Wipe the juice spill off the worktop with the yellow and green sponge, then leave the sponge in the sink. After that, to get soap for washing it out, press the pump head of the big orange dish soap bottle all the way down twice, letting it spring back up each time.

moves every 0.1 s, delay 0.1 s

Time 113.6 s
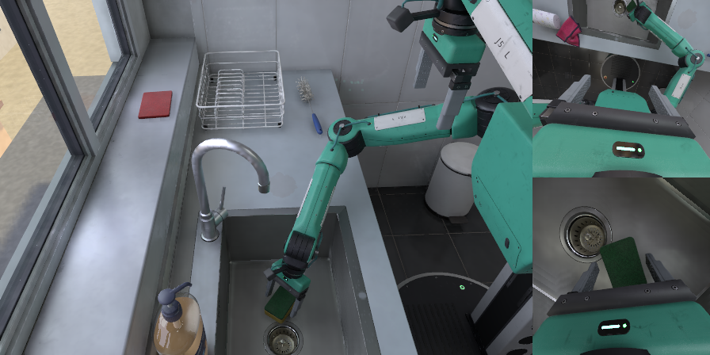C544 R504773396475593473427501569088e558689488 L564595388500600500498500600110e594582311

R503472500 L477511489500500504482e503501493
R503458500 L466517482500500506500e503503489
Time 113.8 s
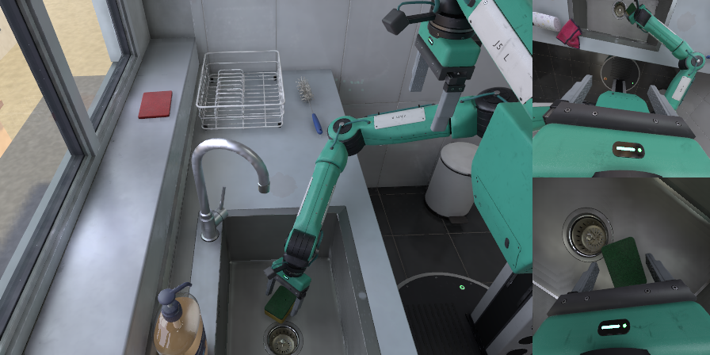C544 R504767396474593473428500569088e557686490 L560597386498600500497500600092e595581309

R505450499 L458521478500500507489e501505488
R506445501 L454522476500500508500e495510488
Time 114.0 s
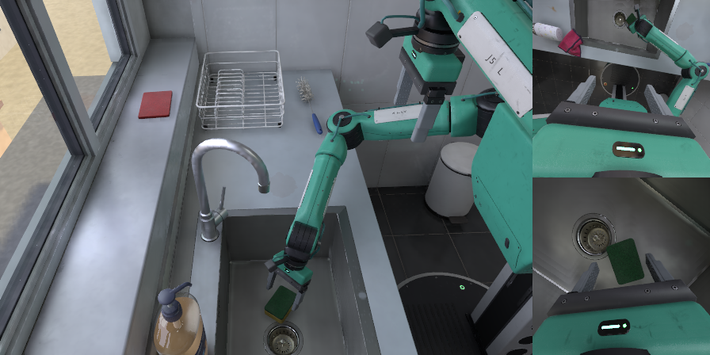C544 R505754396474593472428500569088e556680493 L548603380492600500497500600081e596582306

R509446504 L453522476499500508489e490514488
R513449507 L453522476499500508500e487516489
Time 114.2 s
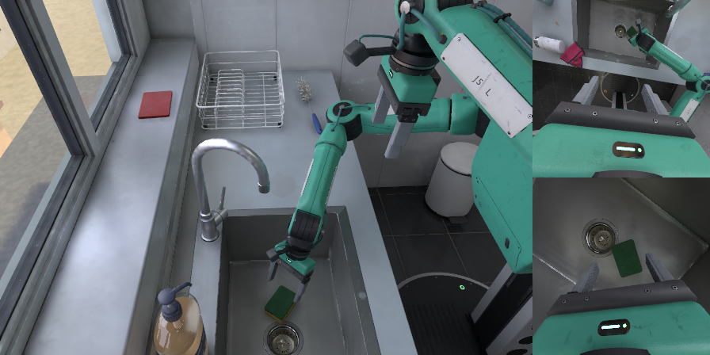C544 R507743397474593473428500569088e556674496 L538608375486599500498500600070e594585304

R518449508 L453522477500500508488e487517490
R524453511 L453522477500500508500e488518491
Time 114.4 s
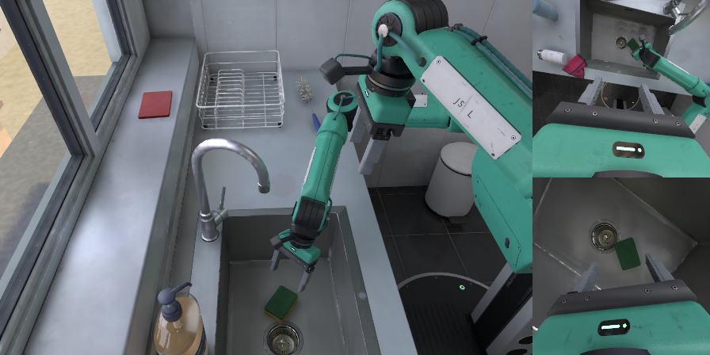C544 R512732399474593473428500569088e556668500 L527612371481598500498500600058e592589301

R528455514 L454522476499500508489e488518492
R529458516 L454523477499501508500e487518493
